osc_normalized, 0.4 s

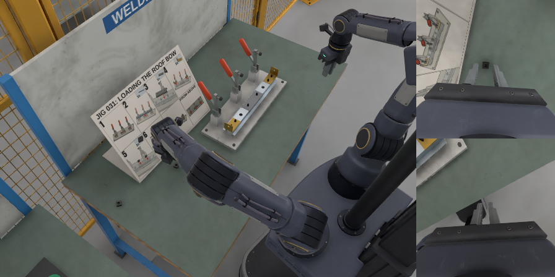R 369 -372 162, 0 0 -100, -22 -98 0, 13. L 534 265 35, 5 -13 -99, -93 -38 0, 33. Base. Camera -11 633 1085, 42 -40 -81, -70 -72 0

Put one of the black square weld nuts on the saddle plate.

[0.000, 0.000, 0.000, 0.000, 0.000, 0.000, 0.76, 0.002, 0.002, -0.107, 0.000, 0.000, 0.000, 0.39, 0.000, 0.000, 0.000]
